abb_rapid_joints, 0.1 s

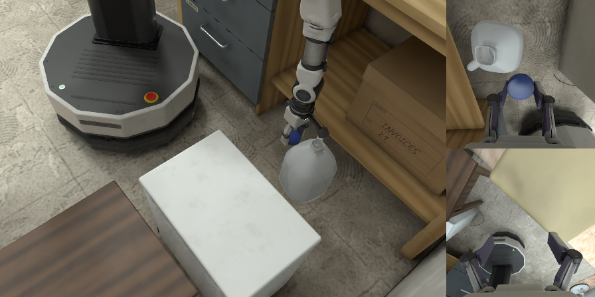R joints 128 0 65 0 -63 0, 679 -247 731, 0 0 -100, 0 -100 0, 96. L joints 90 60 85 11 -5 150, 293 622 297, 2 -1 -100, 65 -76 1, 48. Torso joints 344. Camera 1028 467 1290, -55 -4 -83, -12 99 3
T_ROB_R: MoveAbsJ [128.2,0.0,64.9,0.0,-63.2,0.0], vmax, fine, tool0;
T_ROB_R: g_MoveTo 96.0;
T_ROB_L: MoveAbsJ [90.3,59.9,85.3,10.6,-4.6,149.8], vmax, fine, tool0;
T_ROB_L: g_MoveTo 48.0;
Set_torso [344.4];

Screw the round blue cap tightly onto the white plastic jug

T_ROB_L: MoveAbsJ [88.5,58.7,79.9,7.9,-9.1,156.9], vmax, fine, tool0;
T_ROB_L: g_MoveTo 38.5;
